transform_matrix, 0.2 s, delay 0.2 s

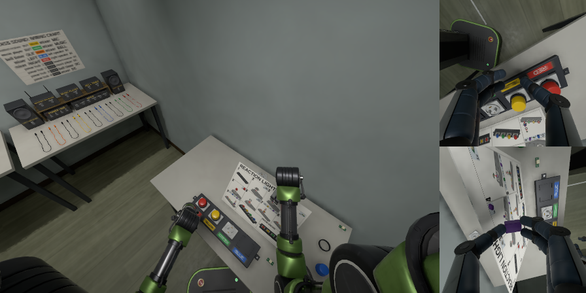R 418 -298 291, -8 8 -99, -62 78 11, 22, tips 0 -19 144, 12 20 146, -12 20 146. L 383 120 133, -1 0 -100, 99 16 -1, 24, tips 0 21 146, 12 -19 146, -12 -20 147. Base. Camera 110 -5 1025, 66 -4 -75, -6 -100 0
right matrix: -0.780 -0.621 -0.077 0.418 -0.626 0.776 0.083 -0.298 0.008 0.113 -0.994 0.291; gripper: 0.022; thumb: 0.000 -0.019 0.144; index: 0.012 0.020 0.146; middle: -0.012 0.020 0.146
left matrix: -0.156 0.988 -0.006 0.383 0.988 0.156 0.001 0.120 0.002 -0.005 -1.000 0.133; gripper: 0.024; thumb: 0.000 0.021 0.146; index: 0.012 -0.019 0.146; middle: -0.012 -0.020 0.147
base: 0.000 0.000 0.000

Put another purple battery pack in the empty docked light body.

right matrix: -0.752 -0.654 -0.082 0.390 -0.660 0.746 0.090 -0.200 0.003 0.122 -0.993 0.210; gripper: 0.008; thumb: 0.000 -0.009 0.140; index: 0.012 0.010 0.143; middle: -0.012 0.010 0.143
left matrix: -0.156 0.988 -0.005 0.383 0.988 0.156 0.001 0.120 0.002 -0.005 -1.000 0.133; thumb: 0.000 0.022 0.145; index: 0.012 -0.020 0.146; middle: -0.012 -0.020 0.146
